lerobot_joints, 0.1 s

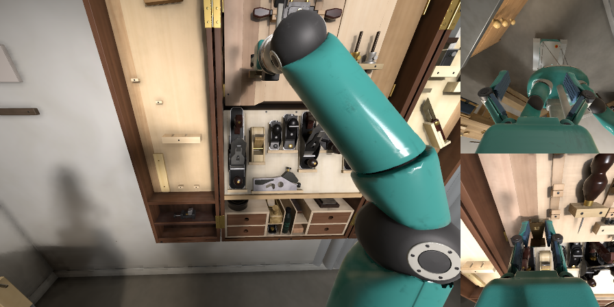R joints -22 -7 55 -85 61 -144, 401 -484 1594, 71 -70 2, -70 -71 0, 29. L joints -22 12 72 -19 104 18, 414 197 1230, 0 0 -100, 0 -100 0, 96. Torso joints 530. Camera 123 -67 1541, 63 -66 -42, -73 -69 0
{"right_j1.pos": -21.8, "right_j2.pos": -6.5, "right_j3.pos": 55.5, "right_j4.pos": -84.8, "right_j5.pos": 61.1, "right_j6.pos": -143.7, "right_grip.pos": 30, "left_j1.pos": -21.9, "left_j2.pos": 11.6, "left_j3.pos": 71.7, "left_j4.pos": -19.1, "left_j5.pos": 103.7, "left_j6.pos": 18.5, "left_grip.pos": 100, "t1.pos": 530.0}

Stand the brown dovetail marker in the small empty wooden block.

{"right_j1.pos": -19.2, "right_j2.pos": -2.4, "right_j3.pos": 47.5, "right_j4.pos": -82.7, "right_j5.pos": 57.9, "right_j6.pos": -147.4, "right_grip.pos": 24, "left_j1.pos": -21.9, "left_j2.pos": 11.6, "left_j3.pos": 71.7, "left_j4.pos": -19.1, "left_j5.pos": 103.7, "left_j6.pos": 18.5, "left_grip.pos": 100, "t1.pos": 530.0}
